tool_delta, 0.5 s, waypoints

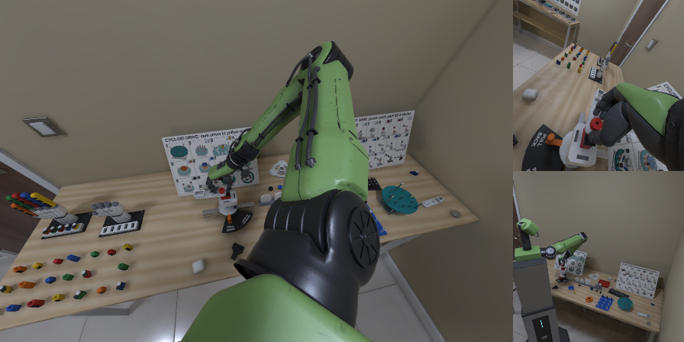R -139 563 377, -3 99 -10, -100 -3 2, 31, tips 15 24 124, 24 70 126, 6 70 126, -10 40 65. Base. Head -58 50. Camera 757, 0 77 64, 100 0 0

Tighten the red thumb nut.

R502502501513476430489t500505500i500494500m500494500r500500501 B500500500
